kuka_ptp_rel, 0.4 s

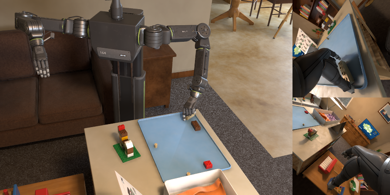R joints 116 75 -97 125 -83 64 -165, 440 -225 360, 0 0 -100, 79 61 0, 81, tips 13 -10 103, 18 89 104, 3 90 105, -11 90 102, -24 88 86. L joints 92 135 -142 117 112 -17 -87, 162 455 20, 10 17 -98, -86 51 0, 59, tips 12 12 103, 12 -82 105, 5 -36 62, -8 -33 55, -18 -32 49. Torso joints 770. Base. Camera 1500 554 1054, -80 -21 -57, -26 96 1

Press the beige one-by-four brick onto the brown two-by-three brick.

R: PTP_REL {A1 -0.03, A2 0.04, A3 -0.02, A4 -0.04, A5 0.01, A6 -0.03, A7 -0.08}
L: PTP_REL {A1 -4.36, A2 0.75, A3 4.75, A4 3.30, A5 -0.08, A6 -0.63, A7 2.26}
L: GRIP(56.5)
L: SET_thumb({thumb_x 0.0, thumb_y -2.3, thumb_z 0.3})
